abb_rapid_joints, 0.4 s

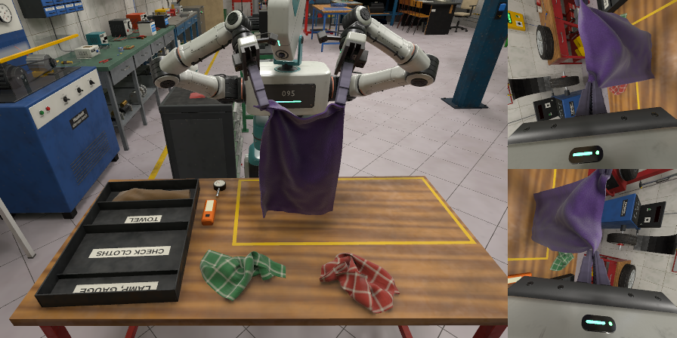R joints 120 38 -72 104 -95 87 -27, 521 -98 1246, 72 26 -65, 67 0 74, 5. L joints 118 37 -68 103 -97 90 -27, 521 100 1248, 72 -25 -65, -67 -1 -74, 3. Torso joints 308. Base. Camera 1299 -106 1535, -85 -2 -53, -1 100 -2
T_ROB_R: MoveAbsJ [120.4,38.2,-71.9,103.8,-95.0,86.5,-27.2], vmax, fine, tool0;
T_ROB_R: g_MoveTo 4.7;
T_ROB_L: MoveAbsJ [117.6,37.3,-67.8,103.4,-96.8,89.7,-27.4], vmax, fine, tool0;
T_ROB_L: g_MoveTo 2.8;
Set_torso [308.0];
Set_base [0.0,0.0,0.0];

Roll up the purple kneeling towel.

T_ROB_R: MoveAbsJ [120.4,38.3,-71.9,104.0,-95.1,86.4,-27.1], vmax, fine, tool0;
T_ROB_R: g_MoveTo 0.0;
T_ROB_L: MoveAbsJ [117.5,37.4,-67.8,103.5,-96.9,89.7,-27.4], vmax, fine, tool0;
T_ROB_L: g_MoveTo 0.5;
